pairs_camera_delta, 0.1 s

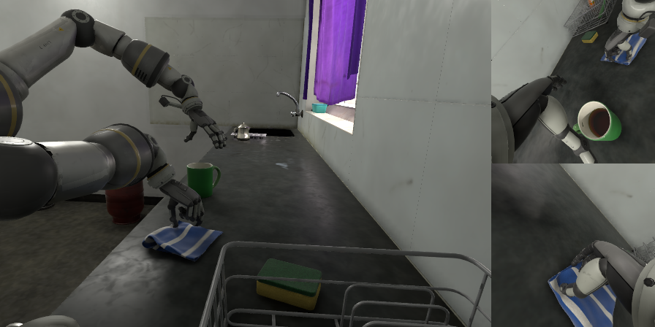R -140 143 696, -6 97 24, 100 5 2, 23, tips 12 15 104, 12 65 105, 5 36 62, -8 34 55, -18 33 48. L -134 -50 891, -3 97 23, -78 -17 60, 81, tips 12 31 89, 18 -110 90, 3 -111 91, -11 -111 88, -26 -104 71. Camera 1141, 2 -97 -24

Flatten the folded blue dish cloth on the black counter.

R: position x=-3 y=+3 z=+1 rotation rx=+0.0 ry=+0.5 rz=+0.1 grip=+12 thumb thumb_x=+1 thumb_y=-10 thumb_z=+0 index index_x=+1 index_y=+9 index_z=+0 middle middle_x=+0 middle_y=+0 middle_z=+0 ring ring_x=+0 ring_y=+0 ring_z=+0 little little_x=+0 little_y=+0 little_z=+2 | L: position x=+0 y=+0 z=+0 thumb thumb_x=+0 thumb_y=+0 thumb_z=+0 index index_x=+0 index_y=+0 index_z=+0 middle middle_x=+0 middle_y=+0 middle_z=+0 ring ring_x=+1 ring_y=+0 ring_z=+0 little little_x=+0 little_y=-2 little_z=-1
